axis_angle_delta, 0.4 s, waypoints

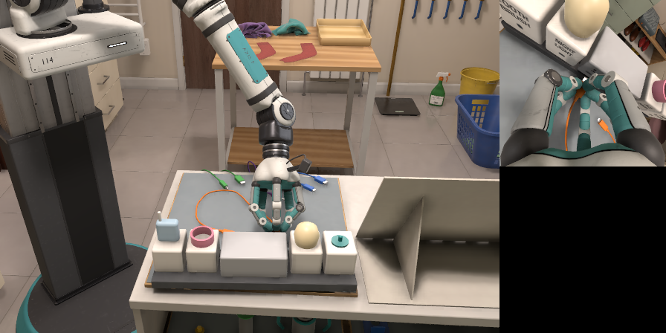R 745 152 915, 52 -48 -71, -81 -54 -22, 15, tips 0 -16 142, 12 -4 140, 8 10 141, -6 17 143, -15 -10 142. Base. Camera 1299 -414 1560, -64 56 -53, 67 75 0

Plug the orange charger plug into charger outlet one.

position: 0.3 -0.3 -0.2; rotation: -0.97 -0.16 -0.18 0.5; gripper: 0.0; thumb: 0.0 0.0 0.0; index: 0.0 0.1 0.0; middle: 0.0 -0.1 0.0; ring: -0.1 -0.8 -0.3; little: 0.3 0.6 -0.2
base: 0.0 0.0 0.0
